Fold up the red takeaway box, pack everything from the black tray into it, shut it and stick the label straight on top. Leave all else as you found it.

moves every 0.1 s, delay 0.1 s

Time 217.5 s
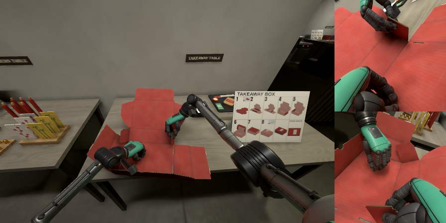C539 R508626354501595469401505511000t516541624i522553625m504552625r487551622l472550609e562581292 L466642334508599512449514415005t515463625i521443625m504443625r487442622l473441609e404598237 E495535

R499502493510502498500
R499502492511501498500 Lt500506501
R500502492510501499500
R500503493510502499500
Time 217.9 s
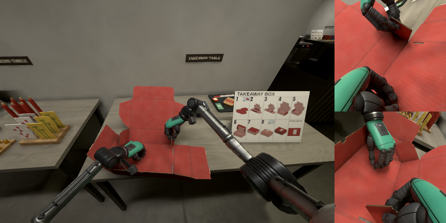C539 R507627351503599483401505513000t516541624i522553625m504552625r488551622l472550609e567586287 L466643334508599512449514415005t515463624i521443625m504443625r487442622l473441609e404598237 E495535

R500504493511502499500 Lt500506502
R500504492511501499500
R501504492510501499500
R500505493510502499500
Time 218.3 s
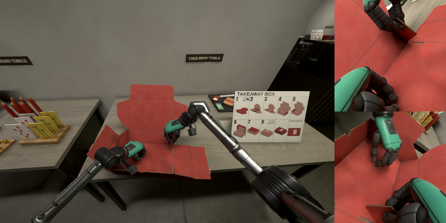C539 R507628347505600502401504515000t516541624i522553625m504552625r487551622l472550609e575592278 L466642334508599512449514415005t515463625i521443625m504443625r487442622l473441609e404598237 E495535

R500505494510502499500
R500506494511501498500r501492496
R500507494511501498500
R500507493510502499500
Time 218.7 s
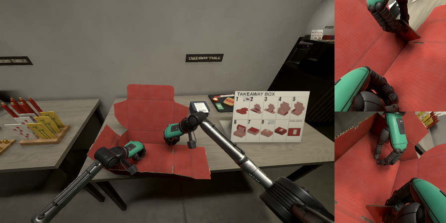C539 R507629345507598516401504517000t516541624i522553625m504552625r487551622l472550609e579594273 L466642334508599512449514415004t515463625i521443625m504443625r487442622l473441609e404598237 E495535

R500507494510502499500 Lt500507501
R500508495511502499500
R500508495511502499500
R501507496509502500500i497477488r502491496
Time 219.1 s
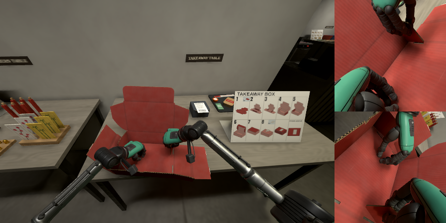C539 R506632342509594534402502519000t516541624i522553625m504552625r487551622l472550609e583597264 L466643334508599512449514415005t515463624i521443625m504443625r487442622l473441609e405598237 E495535

R500505498506501500500 Lt500507502
R501504500503501500500
hold
hold
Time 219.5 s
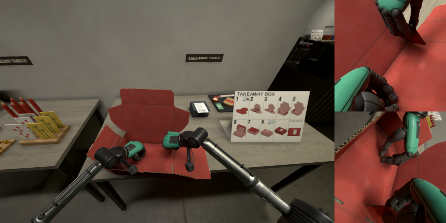C539 R506632341509591540402501520000t516541624i521553625m504552625r487551622l472550609e584598262 L466643334508599512449514415005t515463624i521443625m504443625r487442622l473441609e405598237 E495535

R501502502501501500500
R501504501503501500500
R501505499504501499500 Lt500506502
R502505498505501499500
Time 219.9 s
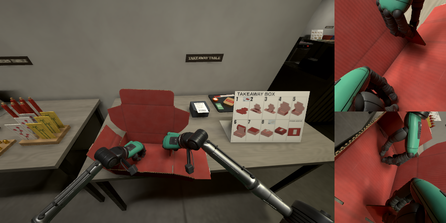C539 R506633341510590543402501520000t516541624i521553625m504552625r487551622l472550609e585598260 L466643334508599512449514415005t515463624i521443625m504443625r487442622l473441609e405598237 E495535

R501506499506501500500
R501506499505501500500t504538477r502490495l502498499
R502506500503501500500
R501506501
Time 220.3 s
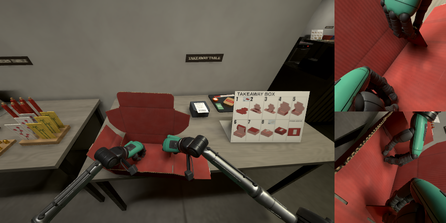C539 R506634340510586550402500520000t515541624i521553625m504552625r487551622l472550609e586599257 L466643334508599512449514415004t515463624i521443625m504443625r487442622l473441609e405598237 E495535

R501506502
R502507503500501500500
R502508503
hold
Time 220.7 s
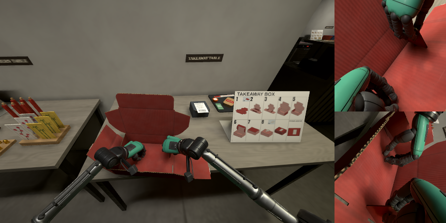C539 R506635340510585551402499520000t515541624i521553625m504552625r487551622l472550609e586600256 L466643334508599512449515415004t515462624i521443625m504443625r487442622l473441609e405598238 E495535

R503509503
R503510503 Lt500508503
hold
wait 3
L499512500t500509501
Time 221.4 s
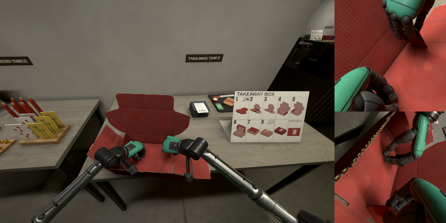C539 R506635340510585551402499520000t515541624i521553625m504552625r487551622l472550609e586600256 L466642334508599513449515415004t515462625i521443625m504443625r487442622l473441609e405598238 E495535

L499511500
L499508500
L499505499t500510502
L499503500
Rt504538478r502490495l501500500 L499500500
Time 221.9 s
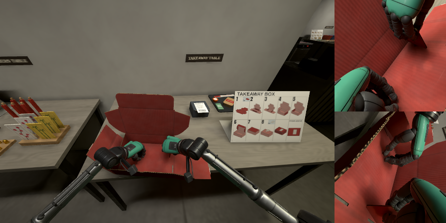C539 R505635339510585551402499520000t515541624i521553625m504552625r487550622l472550609e586600256 L466642334507599512449514415004t515462624i521443625m504443625r487442622l473441609e404598237 E495535

L500496500
L499491500500501500500
L497481502501503499500t500498499e494495501
L496472502501504499500t500493498
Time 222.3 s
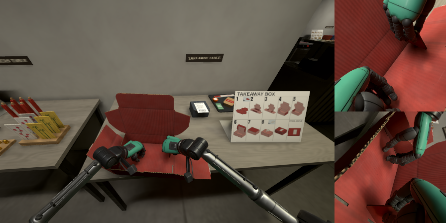C539 R505635339510585551402499520000t515541624i521553625m504552625r487550622l472550609e586599255 L466639333508599512448514416013t515471626i521443625m504443625r487442622l473441609e403597237 E495535

L496469501501505499500t500493498
L497469501501505499500t500495499
L496468501500505499500
L494468501500506499500t500501500i500498500m500498500r500498500l500498500
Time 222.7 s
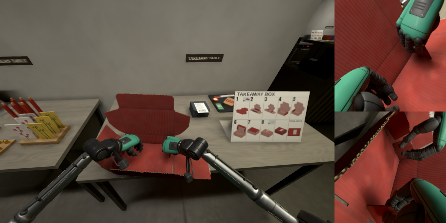C539 R505635339510585551402499520000t515541624i521553625m504552625r487550622l472550609e586600256 L464626333510599514442517420006t515464624i521443625m504443625r487442622l473441609e398593239 E495535

L487471502501507499500
L478474502501509499500t500503500i500497500m500497500r500497500l500497500
Ri498476488m501490495r503489494 L473475502501510498500i500497500m500497500r500497500l500497500
L472476502501511498500t500502500m500497500l500497500
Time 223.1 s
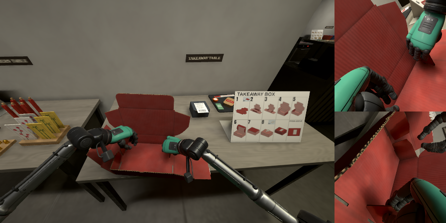C539 R505635339510585551402499520000t515541624i521553625m504552625r487550622l472550609e586600256 L457613333513598514433519428010t515466624i521441625m504441625r487440622l472438609e389584240 E495535

L473476503502511498500t500503500i500497500m500497500r500497500l500497500
Rt504537478r501491495 L473475503502510498500t500503500m500497500
L471478503501510497500t500504500i500496500m500496500r500496500l500496500
L468484502501510497500m500498500r500498500l500498500
